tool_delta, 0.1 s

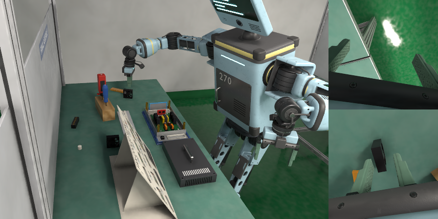R -182 700 1667, 1 100 -1, -10 -1 -100, 36. L 441 621 833, 0 100 -1, 97 0 -24, 110. Base. Camera 806, 3 46 89, 100 -6 0

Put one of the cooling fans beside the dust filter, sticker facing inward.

R487490502500499503500 L500500500500500500500
